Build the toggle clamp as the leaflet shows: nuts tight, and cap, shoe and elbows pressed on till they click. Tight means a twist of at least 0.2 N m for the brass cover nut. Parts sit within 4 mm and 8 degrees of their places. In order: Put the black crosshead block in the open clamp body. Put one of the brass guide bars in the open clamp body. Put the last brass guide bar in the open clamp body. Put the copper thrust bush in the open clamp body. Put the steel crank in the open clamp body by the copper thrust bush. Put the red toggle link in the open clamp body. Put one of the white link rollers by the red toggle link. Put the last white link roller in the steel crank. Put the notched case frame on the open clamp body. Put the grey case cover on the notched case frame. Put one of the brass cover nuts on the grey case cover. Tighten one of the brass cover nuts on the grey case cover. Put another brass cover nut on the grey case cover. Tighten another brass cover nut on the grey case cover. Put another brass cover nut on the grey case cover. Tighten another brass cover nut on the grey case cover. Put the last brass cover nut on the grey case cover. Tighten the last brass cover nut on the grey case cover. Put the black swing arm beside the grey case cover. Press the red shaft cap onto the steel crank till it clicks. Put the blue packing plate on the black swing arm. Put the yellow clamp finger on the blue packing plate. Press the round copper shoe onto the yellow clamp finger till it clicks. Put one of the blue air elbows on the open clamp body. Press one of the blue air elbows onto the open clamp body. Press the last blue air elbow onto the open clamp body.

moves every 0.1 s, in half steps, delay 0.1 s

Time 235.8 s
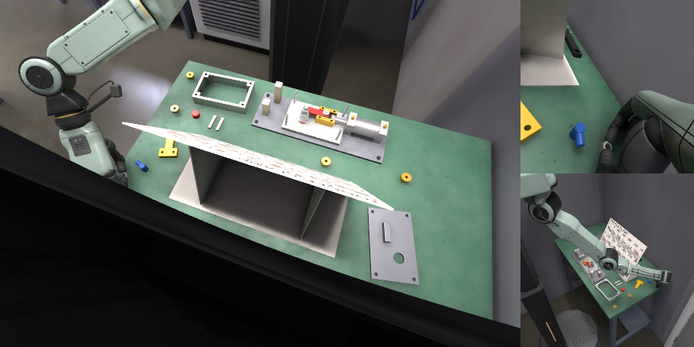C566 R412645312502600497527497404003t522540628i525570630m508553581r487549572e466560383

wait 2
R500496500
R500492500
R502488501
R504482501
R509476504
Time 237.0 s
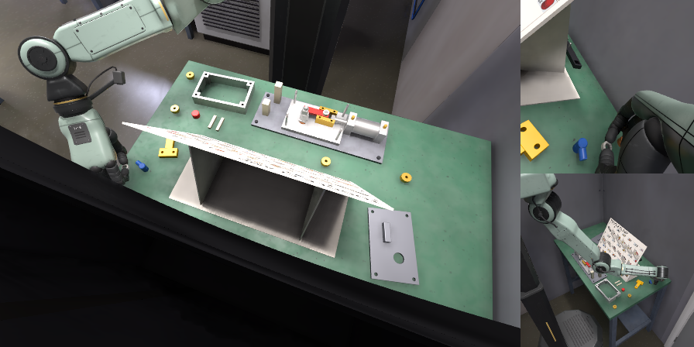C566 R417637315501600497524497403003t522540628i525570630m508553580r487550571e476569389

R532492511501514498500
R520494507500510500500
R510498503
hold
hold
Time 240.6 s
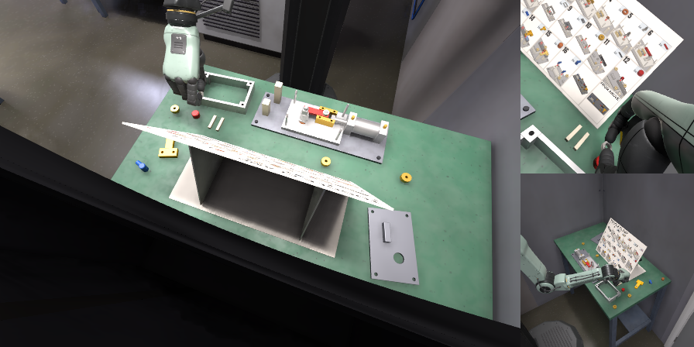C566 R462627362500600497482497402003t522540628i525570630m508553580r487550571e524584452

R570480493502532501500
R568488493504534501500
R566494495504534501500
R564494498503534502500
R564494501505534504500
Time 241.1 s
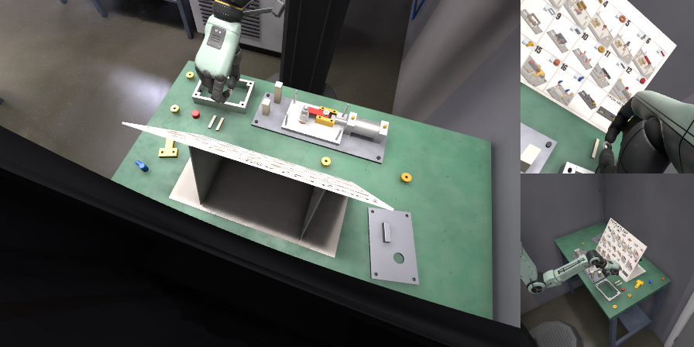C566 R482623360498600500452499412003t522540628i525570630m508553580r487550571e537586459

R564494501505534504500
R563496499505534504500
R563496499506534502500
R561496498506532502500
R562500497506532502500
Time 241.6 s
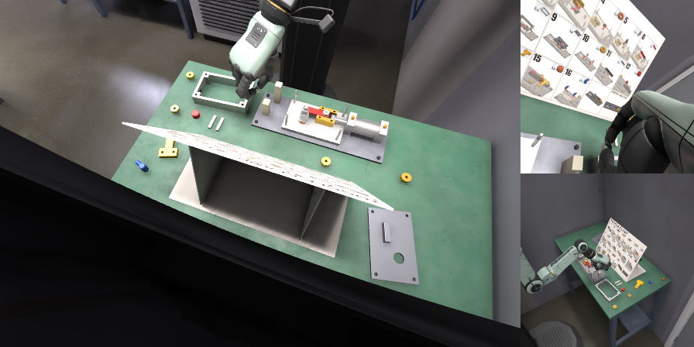C566 R500621360494600505425499433003t522540628i525570630m508553580r487550571e541587461

R564502495507534500500
R562504497508532499500
R561508495508530499500
R564510495508532499500
R564512495510532497500
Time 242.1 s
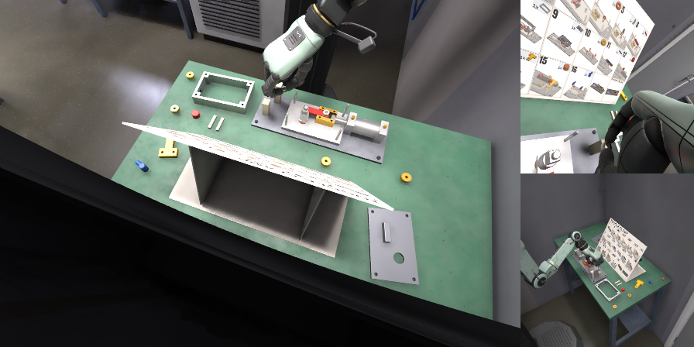C566 R517622359495599512409500460003t522540628i525570630m508553580r487550571e543586452

R555514496510528497500
R544518498508524499500
R530524497507518498500
R517528498505510496500
R506526499504506498500
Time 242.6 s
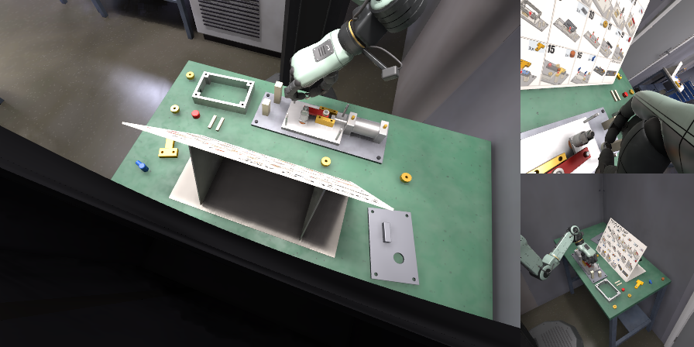C566 R531626358499598519401502484003t522540628i525570630m508553580r487550571e547583441

R501522498
R500518497
R501514498
R501510498
R501508498
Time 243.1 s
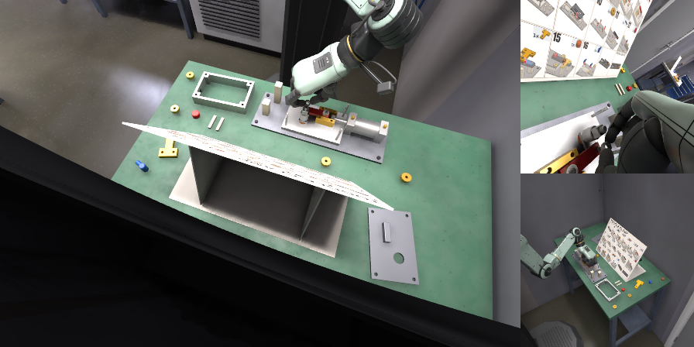C566 R532632358500598521401503487003t522540628i525570630m508553580r487550571e547582439

hold
hold
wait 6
R497502500
hold
R497504500
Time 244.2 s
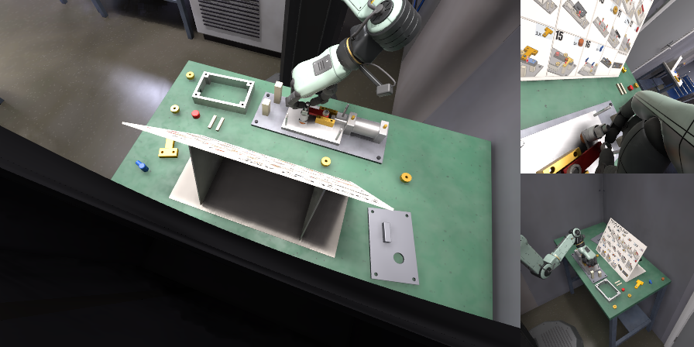C566 R531633358500598520401503486003t522540628i525570630m508553580r487550571e547582439

hold
R500502500
hold
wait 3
R500502500
hold
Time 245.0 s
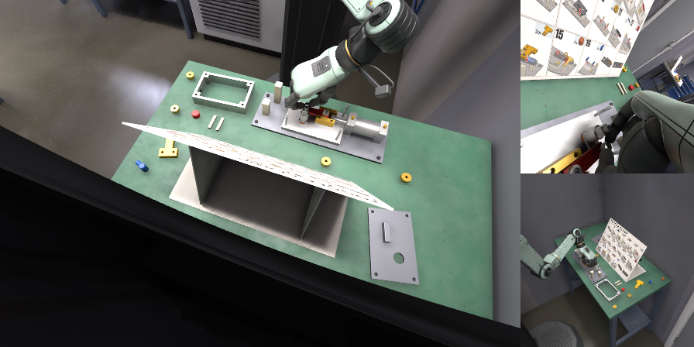C566 R531634358500598520401503486003t522540628i525570630m508553580r487550571e547582439

R500502500
R500504500
R500504500
R500504500
R500504500
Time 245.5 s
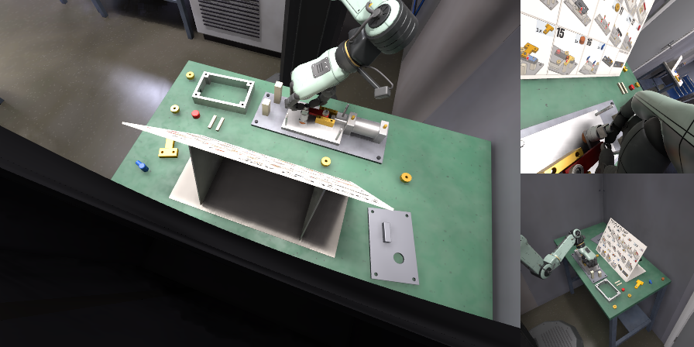C566 R531635358500598521401503486003t522540628i525570630m508553580r487550571e547582439

hold
R500502500
hold
hold
hold
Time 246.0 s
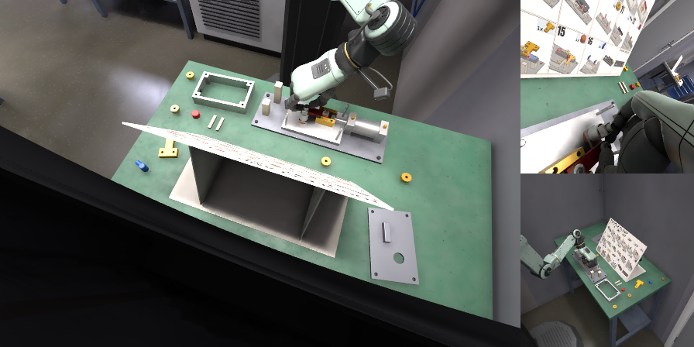C566 R531636358500598521401503487003t522540628i525570630m508553580r487550571e547582439

Rt501501500i500499500
Rt500500499i500499500
Rt500499500i500501500
hold
Rt500499500i500502500
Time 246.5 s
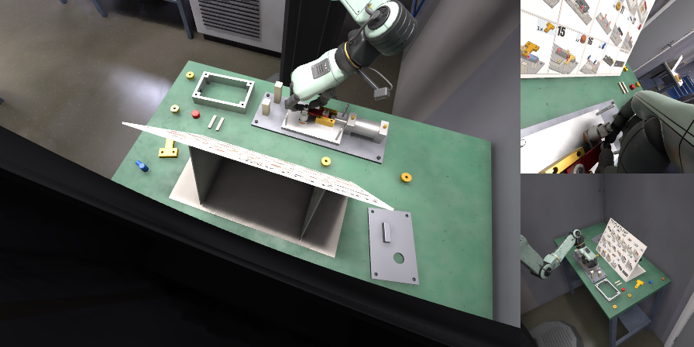C566 R531636358500598520401503486004t522539628i525570630m508553580r487550571e547583439

Rt500498500
Rt500495500i500504500
Rt500497500i499505500m500499504r500499503
Rt500498501m500499506r500499506
Ri499503500m500500507r500499506
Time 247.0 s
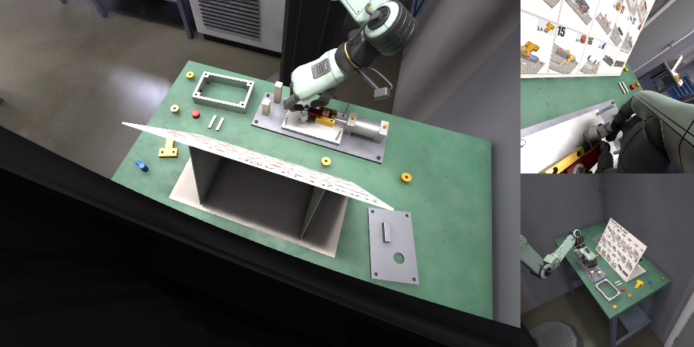C566 R531636358500598520401503486010t522535628i525575630m508553581r487549572e547583439

Rm500500505r500500505
Rm500500503
Rm500500502
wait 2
R500498500
R500494500
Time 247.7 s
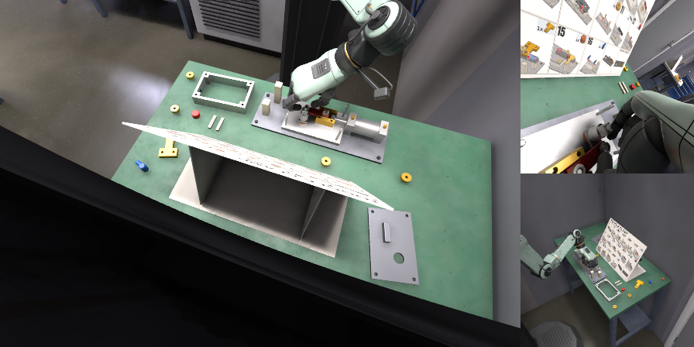C566 R531636358500598520401503486012t522535629i524578630m508552589r487549579e547582439

R500488503
R500482503
R499474502
R498468503
R493466502500496500500
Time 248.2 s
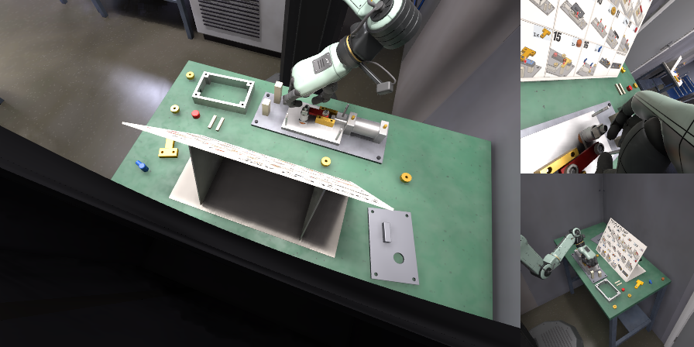C566 R531631358500598520401503486012t522535629i524578630m508552589r487549579e547583440

R486466505497490500500
R475470506493482500500
R466476509490474500500
R460478510490470500500
R454482511490468500500
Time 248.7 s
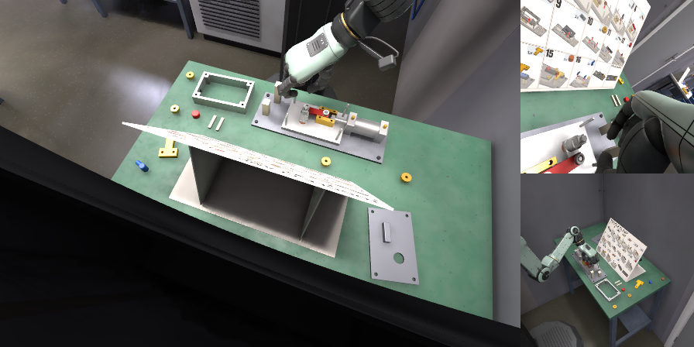C566 R527623359499599516403503476012t522535629i524578630m508552589r487549579e545584446

R449488512490466500500
R442492514491464498500
R436498515494464498500
R435502517494464498500
R435502517495464496500
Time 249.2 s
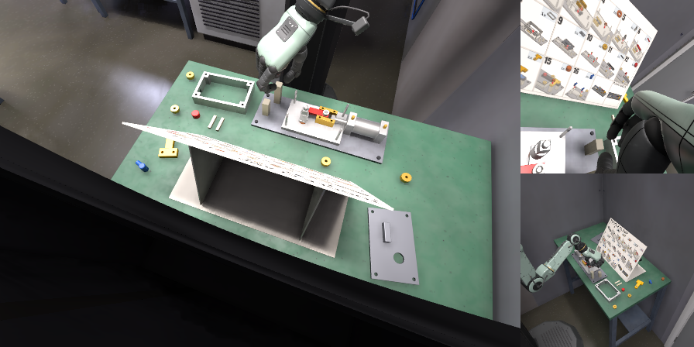C566 R511620363496600507418501443012t522535629i524578630m508552589r487549579e542587461

R435500517495466496500
R434500515494466498500
R434502515496466499500
R435502517497466498500
R435504517497466498500
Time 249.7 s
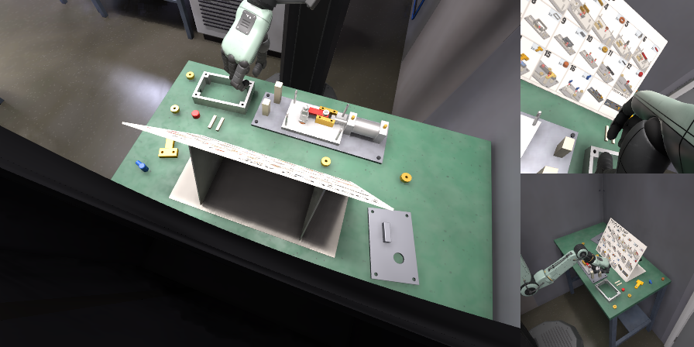C566 R495620367498600502440501420012t522535629i524578630m508552589r487549579e542587467

R438508516497470498500
R445512517497474498500
R455516514498478499500
R464520511500482500500
R476518509502488501500
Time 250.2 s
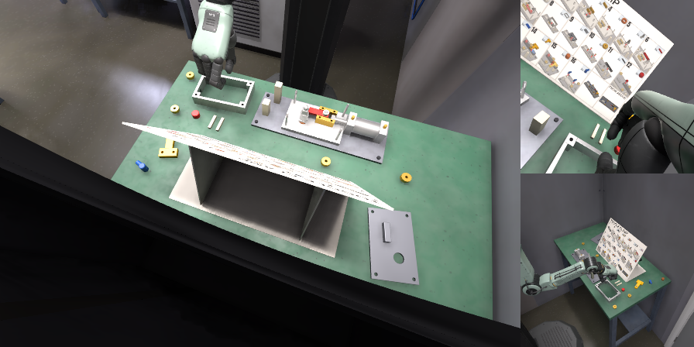C566 R477622372501600499467500405012t522535629i524578630m508552589r487549579e537587463

R485512506
R493504502500498500500
hold
R500500500
hold
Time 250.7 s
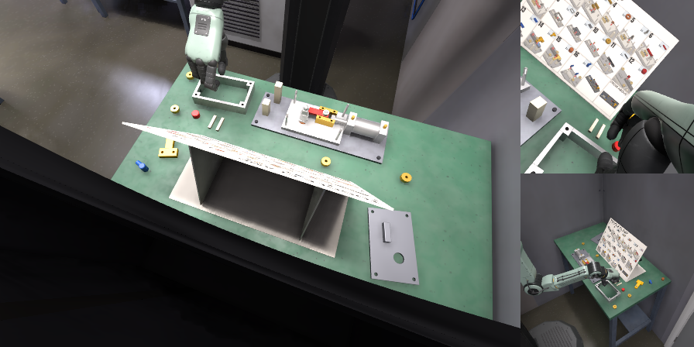C566 R473625373501600500473500404012t522535629i524578630m508552589r487549579e535586462

B499500500
B494500500
B488500500
B487500500
hold
hold
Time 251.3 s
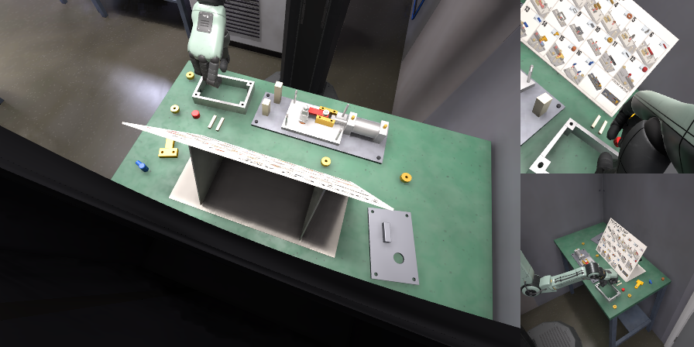C566 R474625377501600500473500404012t522535629i524578630m508552589r487549579e537586466

hold
hold
hold
hold
hold
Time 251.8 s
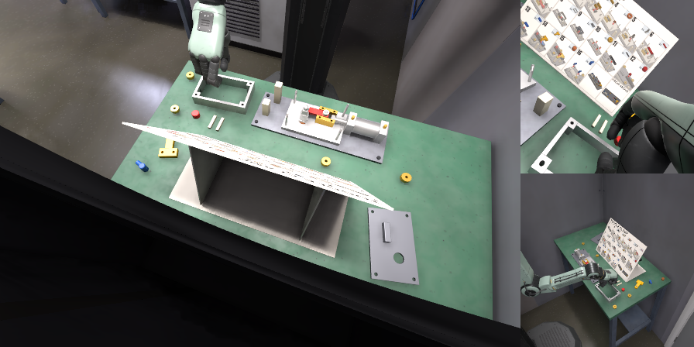C566 R474625377501600500473500404012t522535629i524578630m508552589r487549579e537586466

hold
hold
Rt500499502i499502503m500500502
Rt500492511i498512514m499502516
Rt501474519i502529519m498514539
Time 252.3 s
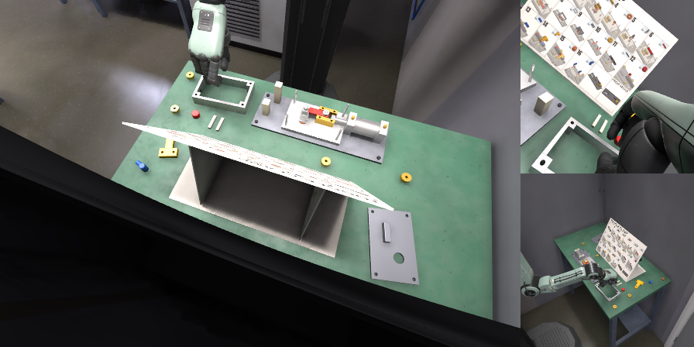C566 R474625377501600500473500404012t522534629i523579631m508552590r487549579e537586466

Rt499464517i507539514m498548554
Rt500464507i508531504m500563540
Rt497478499i506515499m502554517
Ri502505499m502529502
Rm501512500
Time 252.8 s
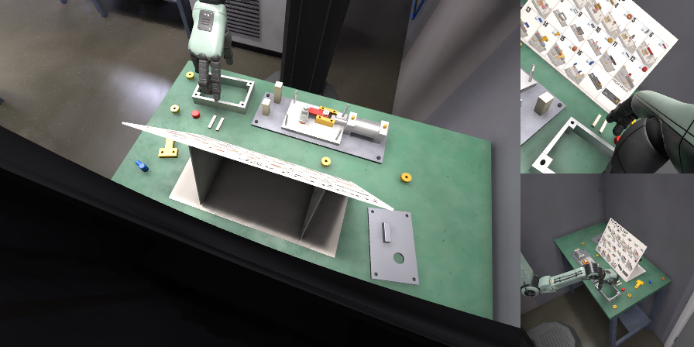C566 R474625377501600500473500404103t522493649i529623650m506607650r487549579e537586466

hold
hold
R500504500
R500510500
R502518501
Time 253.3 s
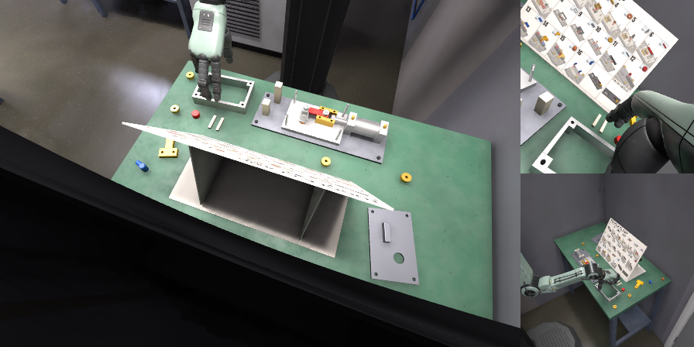C566 R474626377501600500473500404116t520488648i530624650m508626650r487549579e537586466

R500526500
R500530500
R499532502
R499530502
R500526503
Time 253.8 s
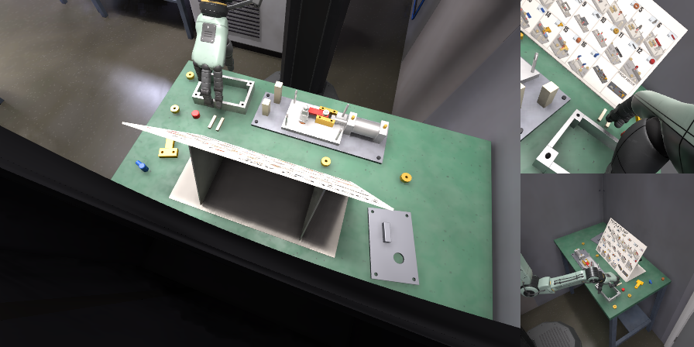C566 R474633378501600500473500404116t520488648i530624650m508626650r487549579e538587467

R502522501
R500520500
R500516500
R500510500
R498504499
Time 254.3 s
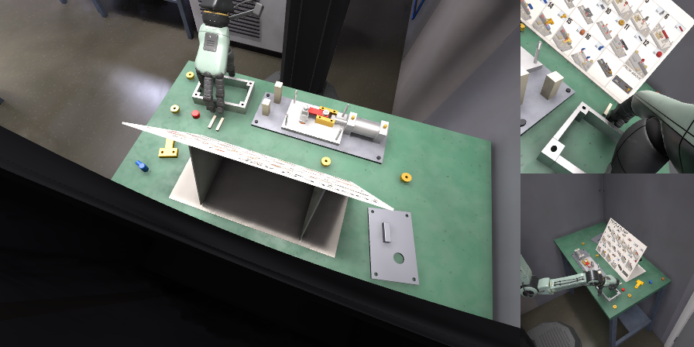C566 R474639378501600500473500404116t520488648i530624650m508626650r487549579e538587467

hold
hold
Rt500502501i501500500
Rt500508501i500497500m501496500
Ri500494500m501493500
Rt500510501i500492500m500490500
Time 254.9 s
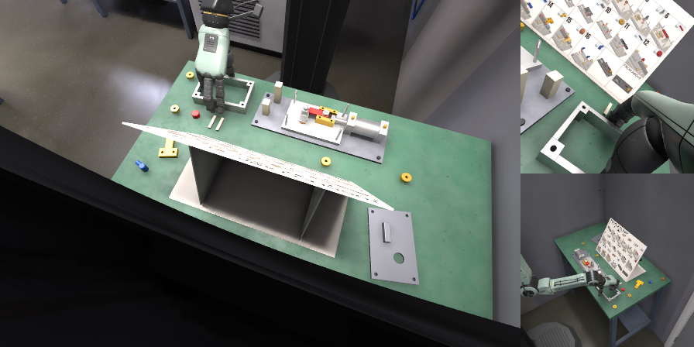C566 R474639378501600500473500404115t520490648i531621651m508625650r487549579e538587467

Rt500498501i500505499m500497500
Rt500503502i500504500r500500499
Rt500503501r500500498
R500500500t500507501i500494501m500497500r500500497
Rt500503501i500498500m500498500
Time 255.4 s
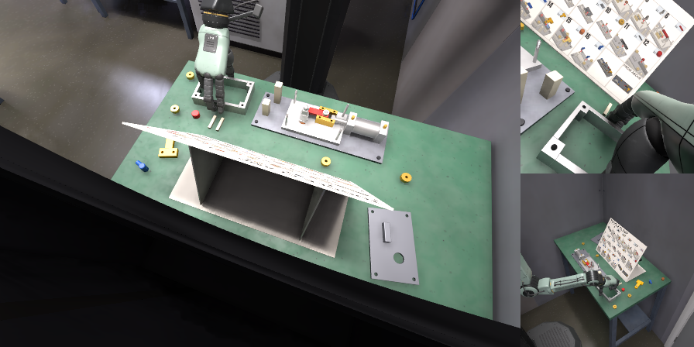C566 R474639378501600500473500404105t520495650i530619651m508618650r487549578e538587467

Rt500503501
hold
Rt500506501i500501499
hold
hold
hold
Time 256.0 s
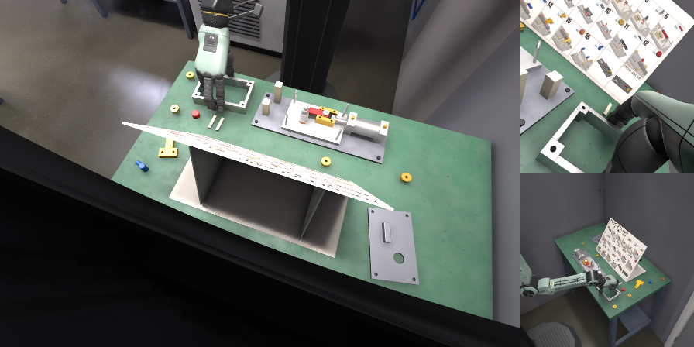C566 R474639378501600499473500404103t520495650i530618651m508616650r487549576e538587467

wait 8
R500498500
R500496500
R500494500
R500492500
R500492500
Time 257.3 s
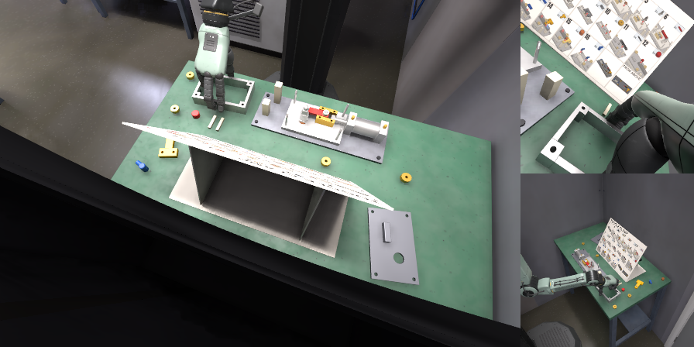C566 R474639378501600499473500404102t519496650i530617652m508616650r487549576e538587467

R500490500t501506501i500501499m500499500r500500499
Rt501507501i500501499m500498500
Rt501507501i500501499r500500499
Rt500508501i500500499m500498500r500500499
Rt500509501i500499499m500497500r500501499
Rt500510501i500498499r500501499
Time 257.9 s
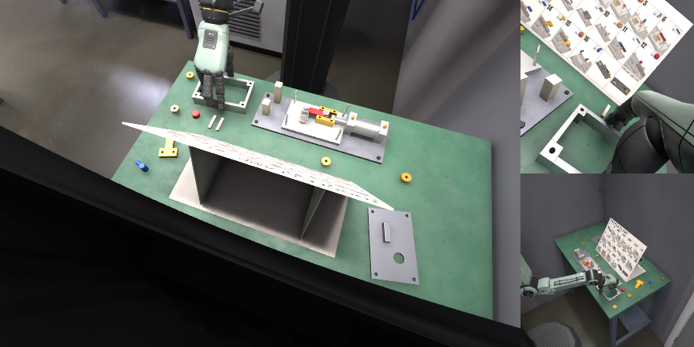C566 R474637378501600499473500404098t520498650i530615652m508614650r487549574e538587467

R500502500t500511501i500498499m500497500r500500499
R500504500t500513501i500497499m500496500r500500499
Rt500514501r500500499
Rt501515501i500495499m500495500r500500499
Rt501516501i500494500m500492500r500500499
Rt500517501i500492501m500490500r500501499
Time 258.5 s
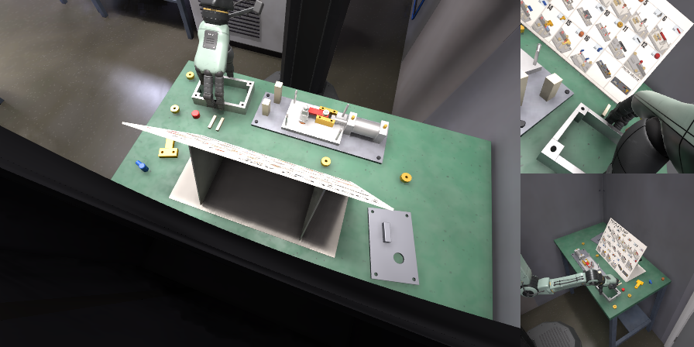C566 R474638378501600500473500404096t520500650i530615651m508615650r487550573e538587467

Rt500518501i500491501m500489500r500501499
Rt500520501r500500499
Rt500521501i500491501m499489500r500500499
hold
Rt501523501i500490501m500488500r500500499
Rt501524500i500489501m500487500
Rt501525500r500501499
Rt501527500i500488501m499486500r500501499
hold
Rt501529500i499487501m500485499r500500499
R500500500500500500500
Rt501531499i499486501m500484499r500500499
hold
R500496500t501533499i500485501m499483499r499501499
R500492500
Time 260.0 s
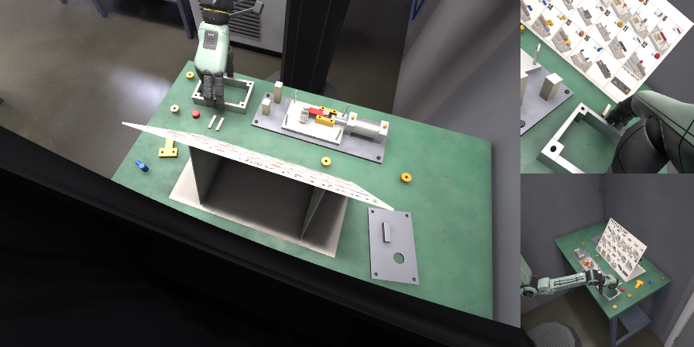C566 R474638378500600500473500404094t520501649i530613651m508614650r487551569e538587467

R498490499
R498488499
R500486500
hold
R500492500
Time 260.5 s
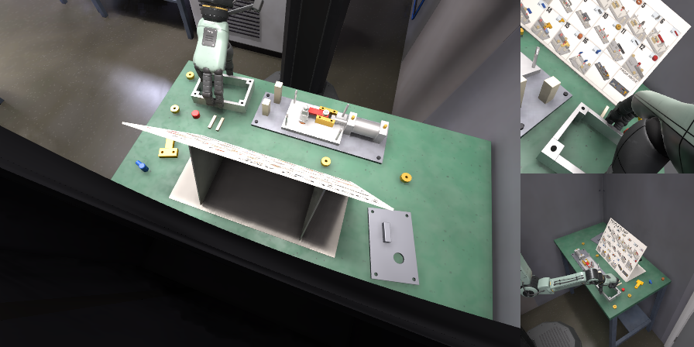C566 R474635378501600500473500404094t520501649i530613651m508614650r486552568e538587467

hold
hold
hold
R500490500e500492500
R500474500e500476500
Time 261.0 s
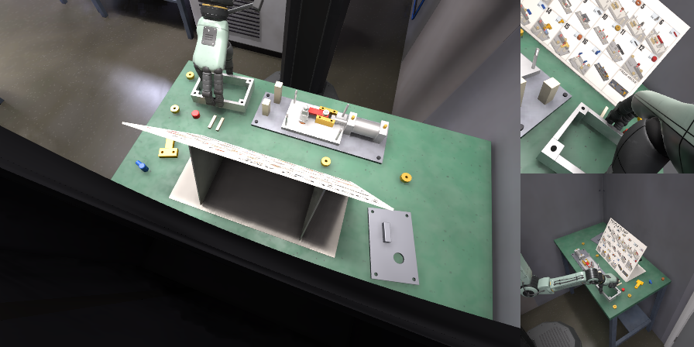C566 R474635378501600500473500404094t520501649i530613651m508614650r486552568e538587467

R500458500e500462500
R502448501e500458500
R502448501e500460500
R500456500e500460500
R500456500e500460500
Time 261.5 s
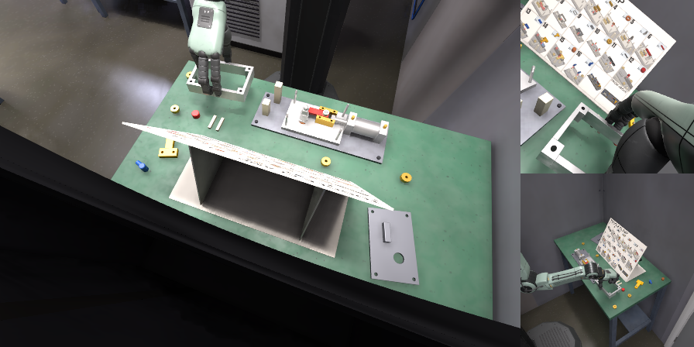C566 R474623378501600500473500404094t520501649i531613651m508614650r486552568e538577467

R500458500e500460500
R500460500e500460500
R500462500e500460500
R500470500e502460501
Re502476501
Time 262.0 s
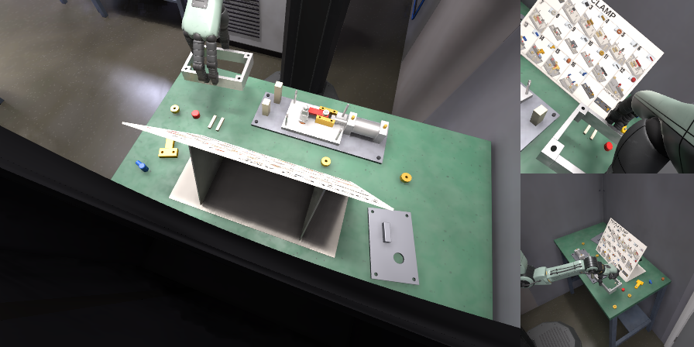C566 R474612378501600499473500404094t520501649i531613651m508614650r486552568e538566467

R502496501
hold
hold
hold
R503496500500496500500
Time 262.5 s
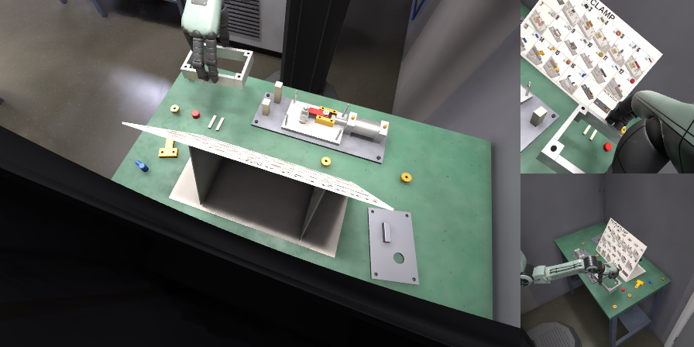C566 R474612378501600500473500404094t520501649i531613651m508614650r486552568e538563467

R507496498500490500500
R511498496499482502500
R516498495499476502500
R520498493500472500500
R522498491500468500500
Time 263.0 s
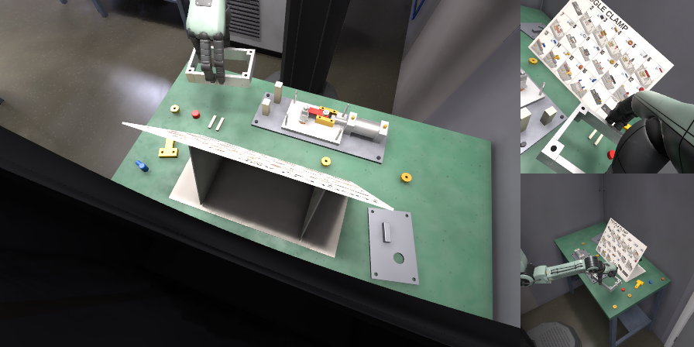C566 R477612377500600499486499401094t520501649i531613651m508614650r486552568e537563467

R523498492500468500500
R523498492500468500500
R522498491500468500500
R520498493500470500500
R520498493500470500500t500532499i499485501m500483499r500500499
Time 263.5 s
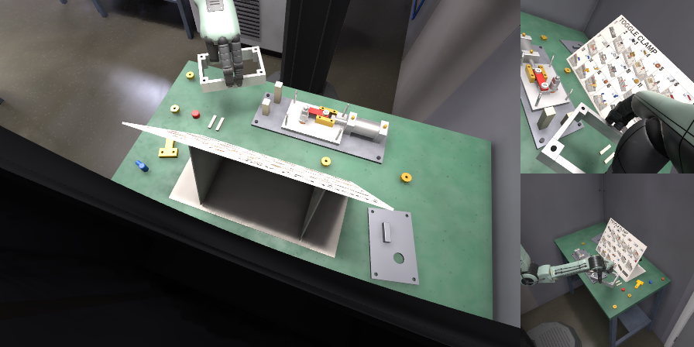C566 R483612375499600499517499401094t520501649i531613651m508614650r486552568e534562463

R523496492500468500500
R523498492500468500500
R523498490500468500500
R523498490500468500500
R523498490501470498500
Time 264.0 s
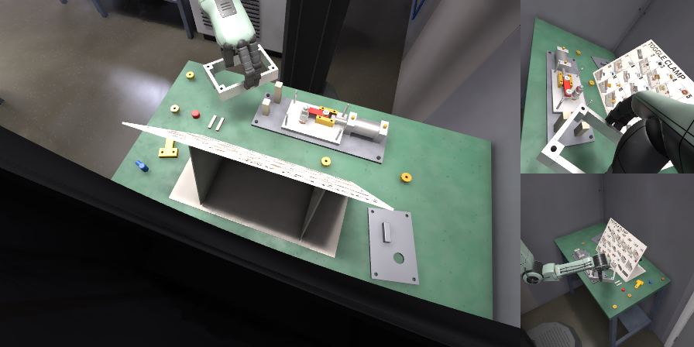C566 R489612372498600499549500413094t520501649i530613651m508614650r486552567e530561459

R522500487501470498500
R525500486500468500500
R524498488500468500500
R524500488500468500500
R522500487500470500500
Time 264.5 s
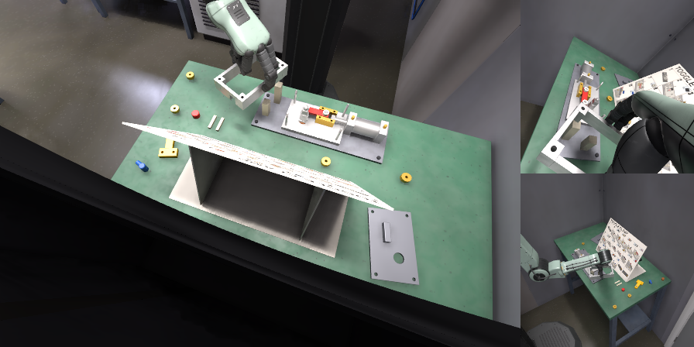C566 R495613369499600499571500429094t520501649i530613651m508614650r486552567e526560452

R524500488502470501500
R524498488500470500500
R524498488500468500500
R524498488500468500500
R526498489501468498500
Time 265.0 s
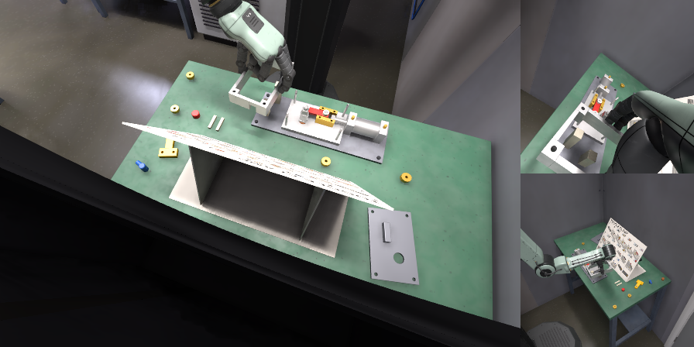C566 R501613365498600499589501454094t520501649i530613651m508614650r486552567e523557444

R524498488500470500500
R524500488502470501500
R524500488502468501500
R527498488499468502500
R527498488499470502500
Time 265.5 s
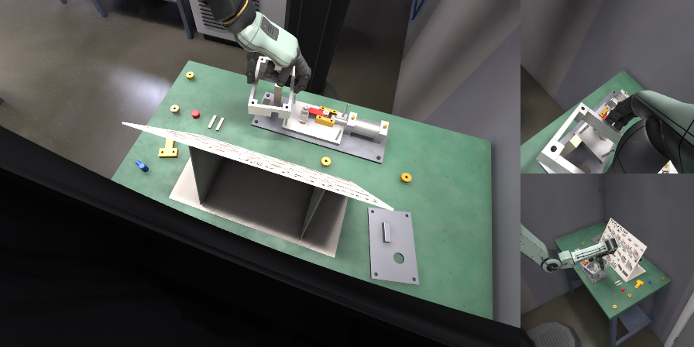C566 R508614361498600499599502487094t520501649i530613651m508614650r486552567e522554436

R527500488500470503500
R525498486500468503500
R524500488499468502500
R525500486499470502500
R527500488502470501500
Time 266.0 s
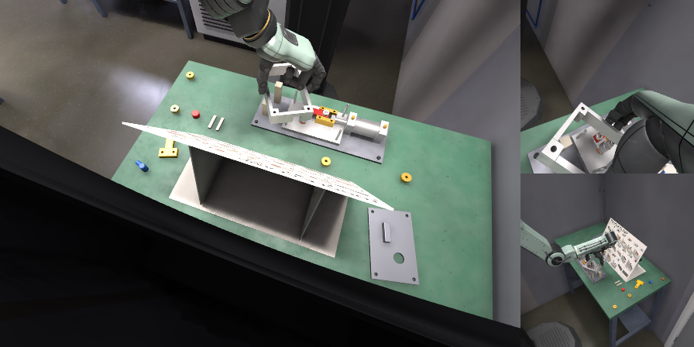C566 R514614358496600497599504514094t520501649i530613651m508614650r486552567e523550428

R525496486500468503500
R524498488499468502500
R526498489500470500500
R524500491500470500500
R522500491499468502500
